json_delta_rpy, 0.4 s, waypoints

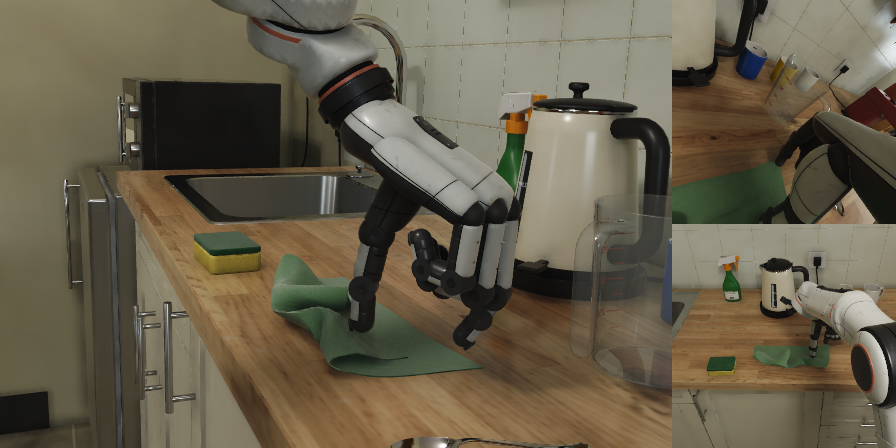R 742 72 946, -3 2 -100, 76 -65 -3, 56, tips 19 -2 177, 30 88 178, 9 62 106, -14 57 94, -30 56 85. Camera 438 -448 1156, 36 91 -21, 93 -36 3

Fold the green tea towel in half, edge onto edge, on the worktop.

{"arm": {"position": {"x": 2.5, "y": -0.5, "z": -16.5}, "rotation": {"roll": -0.2, "pitch": -0.5, "yaw": 0.1}, "thumb": {"thumb_x": -0.1, "thumb_y": -0.1, "thumb_z": 0.0}, "index": {"index_x": 0.8, "index_y": -0.3, "index_z": 0.2}, "middle": {"middle_x": 0.0, "middle_y": 0.0, "middle_z": 0.1}, "ring": {"ring_x": -0.1, "ring_y": 0.1, "ring_z": -0.7}, "little": {"little_x": 0.5, "little_y": 0.0, "little_z": 0.2}}}
